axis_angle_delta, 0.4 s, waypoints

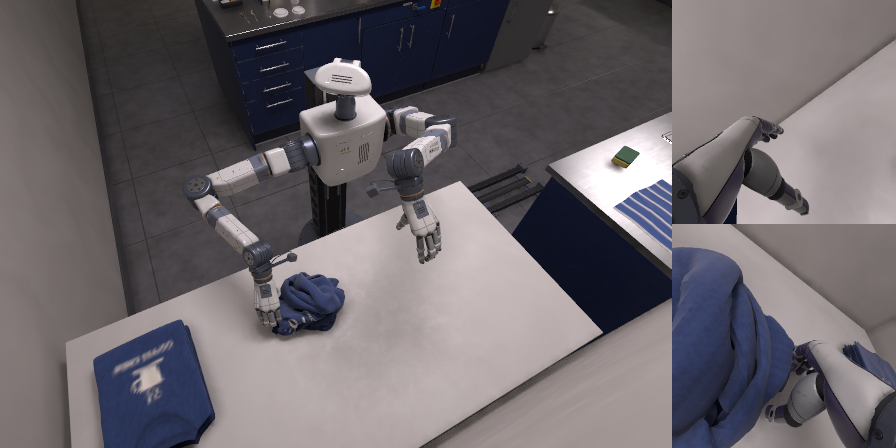R 479 -487 34, 1 0 -100, 97 -26 0, 63, tips 15 8 125, 21 86 126, 4 86 125, -12 87 122, -28 88 109. L 616 -103 363, 0 0 -100, -100 0 0, 96, tips 15 12 123, 21 -106 124, 4 -106 125, -13 -107 122, -28 -104 102. Base. Camera 997 -526 1183, -52 27 -81, 46 89 0

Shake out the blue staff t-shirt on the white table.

right position: 0.0 0.0 -1.2; rotation: -0.64 0.31 -0.71 0.7; gripper: 6.2; thumb: 0.0 0.0 0.0; index: 0.0 -0.1 -0.1; middle: 0.0 0.0 0.0; ring: 0.0 0.0 0.0; little: 0.0 0.1 0.0
